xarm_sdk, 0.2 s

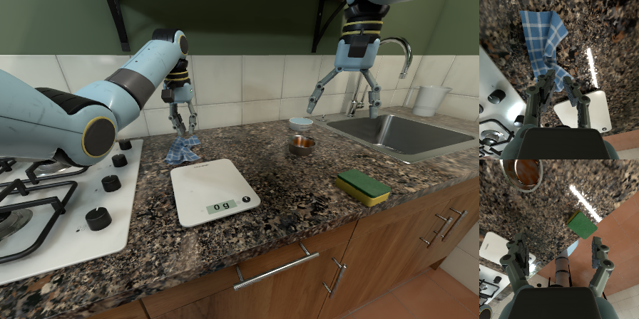R 642 6 170, 0 0 -100, 0 -100 0, 104. L 603 421 83, 9 2 -100, 37 -93 1, 16. Head 24 29. Camera 155 38 289, 80 36 -48, 41 -91 0
right.set_servo_cartesian([641.7, 6.3, 170.1, 180.0, 0.0, -0.1])
right.set_gripper_position(850)
left.set_servo_cartesian([602.8, 421.1, 82.7, 179.4, -5.2, 21.8])
left.set_gripper_position(128)
head.move(24.2, 28.7)

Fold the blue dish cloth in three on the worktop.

right.set_servo_cartesian([641.7, 5.5, 170.1, 180.0, 0.0, -0.1])
left.set_servo_cartesian([591.2, 406.8, 58.1, 179.5, -2.2, 22.5])
left.set_gripper_position(176)
